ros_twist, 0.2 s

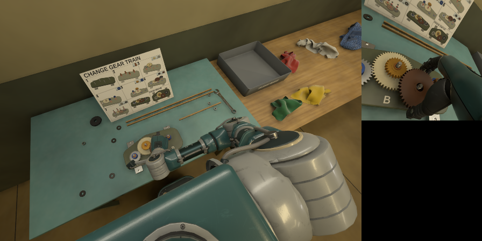R 334 -9 921, 10 -1 -99, 95 -31 10, 86, tips 14 -5 125, 24 96 125, 6 97 125, -10 43 56, -22 42 51. Base. Camera 108 -30 1615, 40 -19 -90, -43 -90 0

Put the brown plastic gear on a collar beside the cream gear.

twist: {linear: {x: 0.005, y: -0.003, z: -0.002}, angular: {x: 0.00, y: 0.00, z: 0.00}}
gripper: {position: 0.071}
thumb: {thumb_x: 0.000, thumb_y: 0.000, thumb_z: 0.000}
index: {index_x: 0.000, index_y: 0.000, index_z: 0.000}
middle: {middle_x: 0.000, middle_y: 0.000, middle_z: 0.000}
ring: {ring_x: 0.000, ring_y: 0.000, ring_z: 0.000}
little: {little_x: 0.000, little_y: 0.000, little_z: 0.000}
cmd_vel: {linear: {x: 0.000, y: 0.000}, angular: {z: 0.00}}
